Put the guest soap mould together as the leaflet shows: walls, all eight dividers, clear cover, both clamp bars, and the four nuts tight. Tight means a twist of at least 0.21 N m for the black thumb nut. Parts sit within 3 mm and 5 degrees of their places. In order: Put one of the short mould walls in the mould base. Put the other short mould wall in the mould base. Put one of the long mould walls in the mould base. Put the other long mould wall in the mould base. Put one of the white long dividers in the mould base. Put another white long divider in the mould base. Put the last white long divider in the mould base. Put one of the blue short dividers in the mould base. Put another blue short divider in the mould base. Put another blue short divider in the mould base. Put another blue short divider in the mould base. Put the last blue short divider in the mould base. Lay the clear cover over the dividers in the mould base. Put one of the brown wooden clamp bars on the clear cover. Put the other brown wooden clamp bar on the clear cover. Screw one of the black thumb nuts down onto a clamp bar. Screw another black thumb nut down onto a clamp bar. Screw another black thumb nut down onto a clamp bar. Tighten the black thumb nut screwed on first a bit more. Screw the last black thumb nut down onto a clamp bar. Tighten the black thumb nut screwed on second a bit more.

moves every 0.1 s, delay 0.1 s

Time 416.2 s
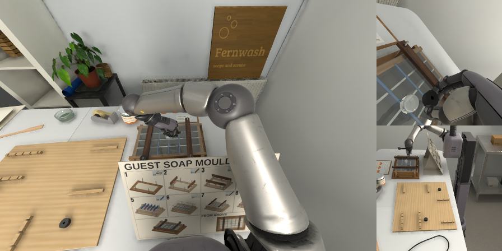C548 R482607332501600500600499506019t513521604i520555606m505551605r492536547e522540298 E494549

R526499474
R533499466
R537499461t502511498i499491498m500497499
R537500461t502513497i499491497m500496498
R530503468t502514497
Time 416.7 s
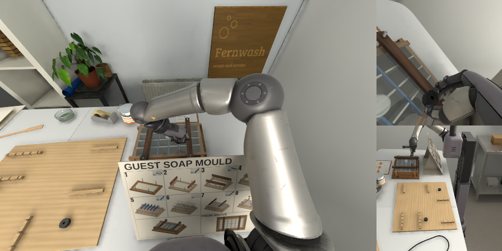C548 R492607322500600500600500506019t513521604i520555606m505551605r492536547e533534297 E494549

R520506478499501499500
R510506488
Rt502511497m500497499
Rt501509498i499493498m500498500
hold
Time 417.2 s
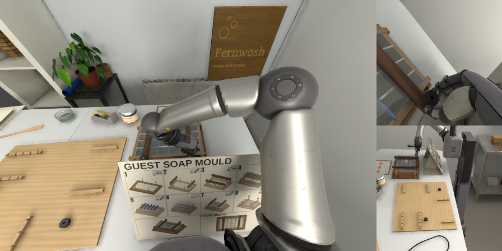C548 R501609313501600500600499505018t513522604i520555605m505551604r492536547e540531295 E494549

hold
R503500495t502509498m499498499
R505502491
R506504490
R504506492
